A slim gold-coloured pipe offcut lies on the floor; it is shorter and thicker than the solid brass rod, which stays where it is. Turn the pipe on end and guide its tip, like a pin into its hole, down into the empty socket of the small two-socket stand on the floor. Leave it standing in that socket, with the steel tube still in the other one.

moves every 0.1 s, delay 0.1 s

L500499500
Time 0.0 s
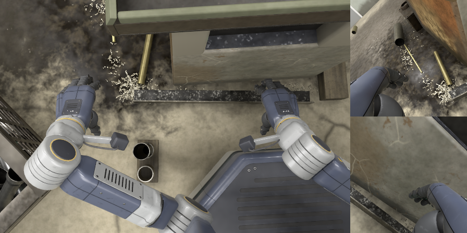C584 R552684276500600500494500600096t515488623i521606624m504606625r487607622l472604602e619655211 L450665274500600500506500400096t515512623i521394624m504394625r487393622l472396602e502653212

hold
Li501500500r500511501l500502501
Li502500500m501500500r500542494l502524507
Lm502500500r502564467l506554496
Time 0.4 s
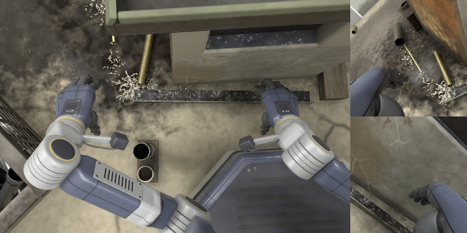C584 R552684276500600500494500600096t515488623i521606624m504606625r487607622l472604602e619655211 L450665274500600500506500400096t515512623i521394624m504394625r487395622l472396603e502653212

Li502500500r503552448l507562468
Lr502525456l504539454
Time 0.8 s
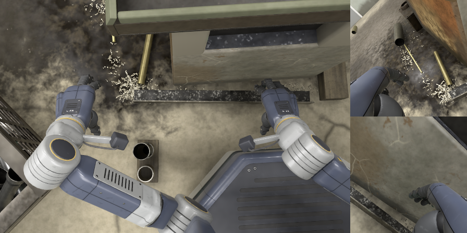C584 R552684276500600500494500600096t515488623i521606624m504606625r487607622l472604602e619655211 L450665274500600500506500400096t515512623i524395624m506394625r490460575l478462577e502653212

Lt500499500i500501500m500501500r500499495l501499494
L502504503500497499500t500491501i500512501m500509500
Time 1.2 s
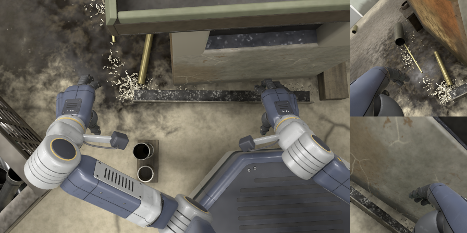C584 R552684276500600500494500600096t515488623i521606624m504606625r487607622l472604602e619655211 L450666275501600500508500400096t515510624i524398625m506396625r490460567l479461560e502653212

L507525520501484496500t500487500i500510500m500512500
L508529522500482495500t500494500i500505500m500511500
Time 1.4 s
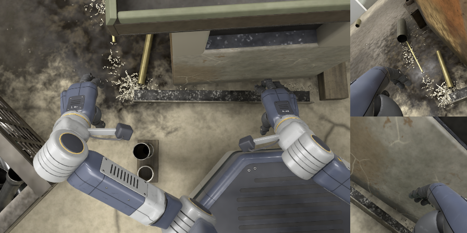C584 R552684276500600500494500600096t515488623i521606624m504606625r487607622l472604602e619655211 L451670278504600500517500401079t515501624i524409625m506405625r490460567l479461559e505654211

L508530523500482495500t500494500i500504500m500505500
L508530523501482496500t500497500i500501500m501500500
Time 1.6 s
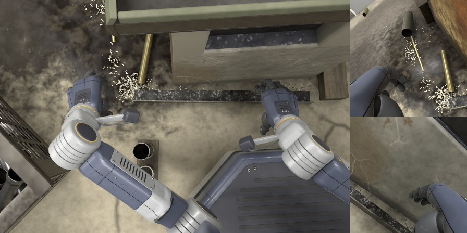C584 R552684276500600500494500600096t515488623i521606624m504606625r487607622l472604602e619655211 L453676283508600501530498405066t515494624i524414625m506412625r490460567l479461559e507654210

L509529522501482496500t500490500i500504500m500502500r500500498l500500499
L509529521500482495500t500499500i500501500m500501500r500500499l500500501
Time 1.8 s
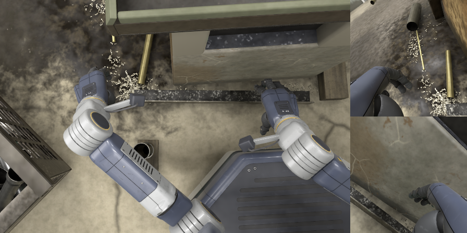C584 R552684276500600500494500600096t515488623i521606624m504606625r487607622l472604602e619655211 L455683288511599502542497409063t515492624i524415625m506414625r490460567l479461559e508654209

L509529520500482495500t500492500i500505500m500506500r500500499l500500499
L509528519500482495500t500503500i500499500m500501500r500500501l500500501
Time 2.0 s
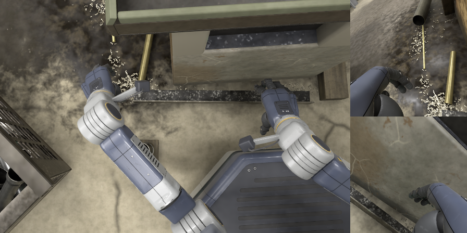C584 R552684276500600500494500600096t515488623i521606624m504606625r487607622l472604602e619655211 L457690293515599503554495416057t515487624i524417625m506415625r490460566l479461559e509654209

L509528518500482494500t500503500
L508527517500482494500
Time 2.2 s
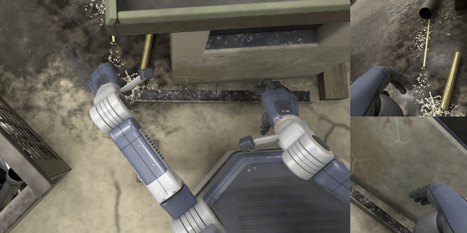C584 R552684276500600500494500600096t515488623i521606624m504606625r487607622l472604602e619655211 L459696297518598505565492424053t515486624i524418625m506417625r490460566l479461559e509654210

L509527516500482495500
L509527514501481495500
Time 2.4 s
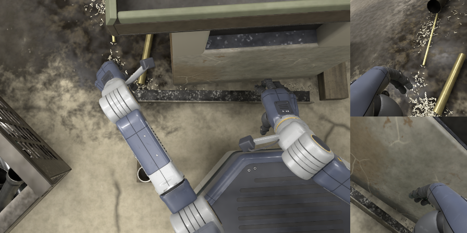C584 R552684276500600500494500600096t515488623i521606624m504606625r487607622l472604602e619655211 L461702301522597508574488433059t515490624i524416625m506416625r490460566l478461560e508654212

L509527513501481495500
L509527511501482497500
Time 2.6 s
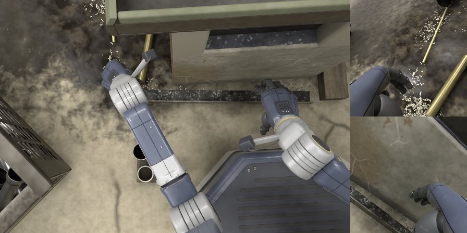C584 R552684276500600500494500600096t515488623i521606624m504606625r487607622l472604602e619655211 L463709304525596511582485444059t515490624i524416625m506416625r490460566l478461560e507654213

L509526510502482498500
L508525507502482500500
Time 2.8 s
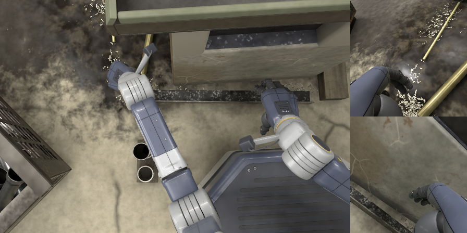C584 R552684276500600500494500600096t515488623i521606624m504606625r487607622l472604602e619655211 L465715307525596515588483456059t515490624i524416625m506416625r490460566l478461560e507653216

L506524505502483502500
L505519504502487503500
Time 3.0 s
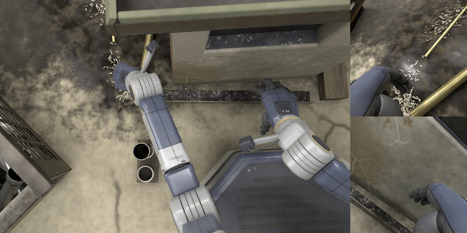C584 R552684276500600500494500600096t515488623i521606624m504606625r487607622l472604602e619655211 L467721309524595519593483468059t515490624i524416625m506416625r490460566l478461560e507653217

L503513501502490503500
L501507500
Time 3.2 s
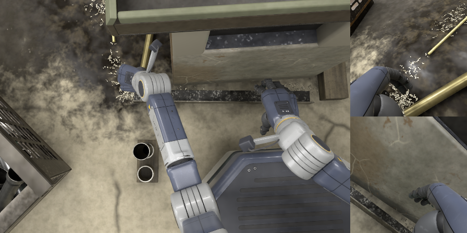C584 R552684276500600500494500600096t515488623i521606624m504606625r487607622l472604602e619655211 L468725310519595523596486478059t515490624i524416625m506416625r490460566l478461560e507653219

L500502500501498501500
hold
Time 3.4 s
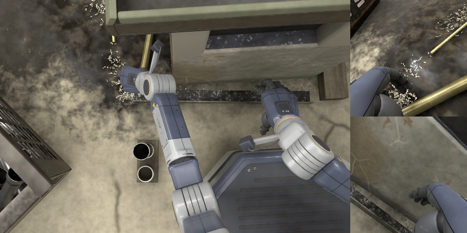C584 R552684276500600500494500600096t515488623i521606624m504606625r487607622l472604602e619655211 L468727310517595525598487482059t515490624i524416625m506416625r490460566l478461560e507652220

hold
hold
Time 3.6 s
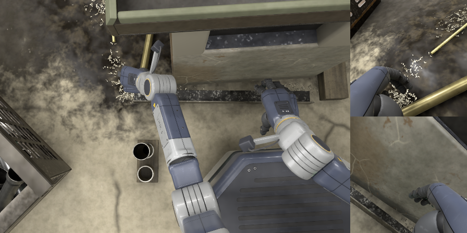C584 R552684276500600500494500600096t515488623i521606624m504606625r487607622l472604602e619655211 L468727310516595525598488482059t515490624i524416625m506416625r490460566l478461560e508652220

hold
L500498500
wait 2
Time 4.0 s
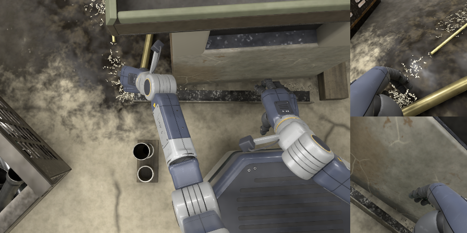C584 R552684276500600500494500600096t515488623i521606624m504606625r487607622l472604602e619655211 L468727310516595525598488482059t515490624i524416625m506416625r490460566l478461560e508652220

L500500499t500499500i500501500m500501500
L500504498t500491500i500509500m500509500
L499509497t500488500i500512500m500512500
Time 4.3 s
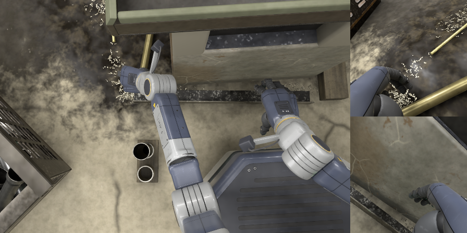C584 R552684276500600500494500600096t515488623i521606624m504606625r487607622l472604602e619655211 L468727310516595525598488482059t515490624i524416625m506416625r490460566l478461560e508652220

L499512498t500497500i500504500m500504500
L499514499t501489498i499505499m500505498r500500498l500500499
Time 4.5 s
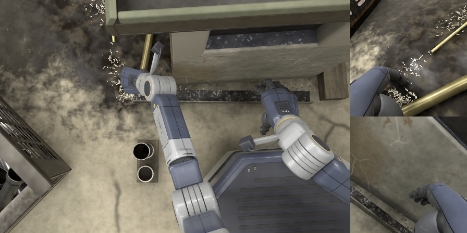C584 R552684276500600500494500600096t515488623i521606624m504606625r487607622l472604602e619655211 L468729309516595525598488482046t515484625i524423625m506423625r490460566l478461560e507652220

L500512500t500499500i500503500m500503500r500500499l501500500
L500509499t500497500
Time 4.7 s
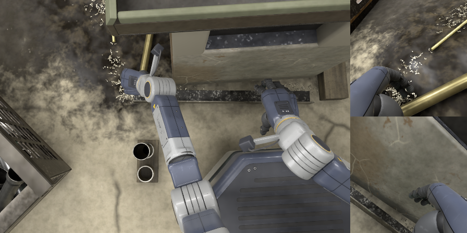C584 R552684276500600500494500600096t515488623i521606624m504606625r487607622l472604602e619655211 L467733309516595525598488482042t515482624i524425625m506425625r490460566l478461560e507652221

L500505500t500492499i500504500m500504500l501500500
L500503500t502474493i499512497m500512496r500499498l500500498
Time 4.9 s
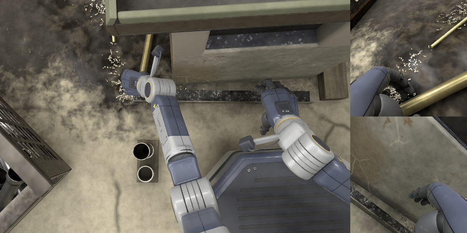C584 R552684276500600500494500600096t515488623i521606624m504606625r487607622l472604602e619655211 L467735309516595525598488482036t515479624i524428625m506428625r490460565l479461559e507652222

Lt500495499i500503499m500503499r500499500l500501500
L500500500t499508502i500497501m500497501r500500501l500500501
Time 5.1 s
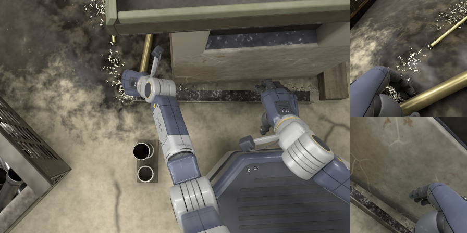C584 R552684276500600500494500600096t515488623i521606624m504606625r487607622l472604602e619655211 L467736309516595525598488482023t516470623i523432625m506432624r490460565l479461559e507652222

Lt499512503i500495502m500495502
Li500496501
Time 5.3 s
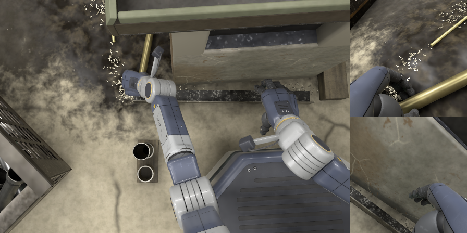C584 R552684276500600500494500600096t515488623i521606624m504606625r487607622l472604602e619655211 L467736309516595525598488482025t515471623i523432625m506432624r490459565l479461559e507652223

Lt500502500i500499500
L500501500
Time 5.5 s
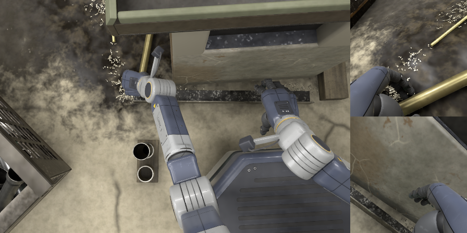C584 R552684276500600500494500600096t515488623i521606624m504606625r487607622l472604602e619655211 L467736309516595525598488482035t515479625i523428626m506430625r490460566l479461560e506652223

L500502500
L500502499m500497501
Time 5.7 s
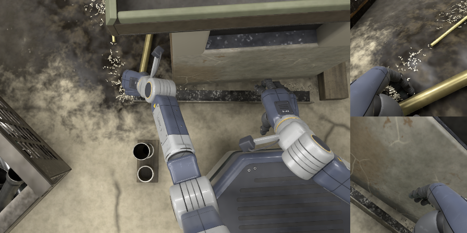C584 R552684276500600500494500600096t515488623i521606624m504606625r487607622l472604602e619655211 L467736309516595525598488483034t515478625i523429626m506430625r490460566l479461560e506652223

hold
hold
L501501499t500495500i500505500m500503501
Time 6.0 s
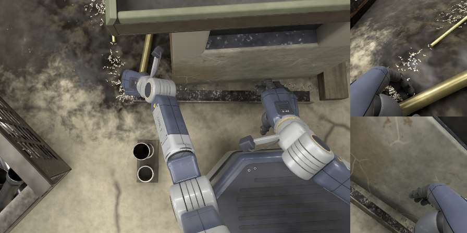C584 R552684276500600500494500600096t515488623i521606624m504606625r487607622l472604602e619654211 L467736309516595525598488482033t515478624i523429626m506430624r490460566l479461560e506652223

L501500499
Lt500495500i500505500m500504501
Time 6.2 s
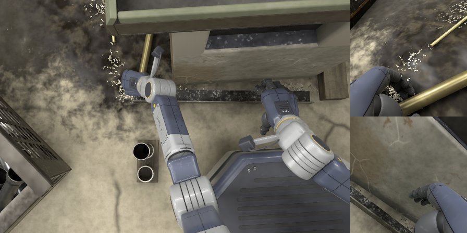C584 R552684276500600500494500600096t515488623i521606624m504606625r487607622l472604602e619655211 L467736309516595525598488483030t515476624i523431626m506431625r490460566l479461560e506652223

Lt500496500i500506500m500505500
Lt500496500i500506500m500506500
